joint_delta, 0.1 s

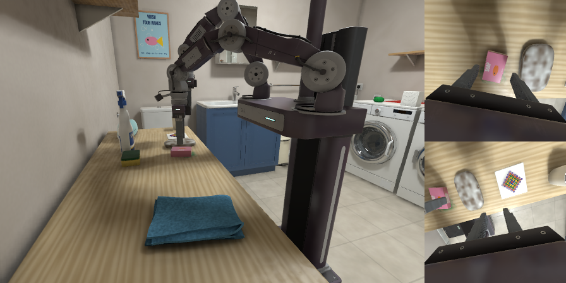R joints 32 20 115 0 45 -29, 342 -366 172, 0 0 -100, -6 -100 0, 40. L joints -44 61 62 0 57 30, 417 -159 73, 0 0 -100, -25 -97 0, 78. Torso joints 644. Camera 543 678 317, -29 -91 -30, -95 30 0

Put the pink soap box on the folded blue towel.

R500500499500500500500 L502513499500488498500
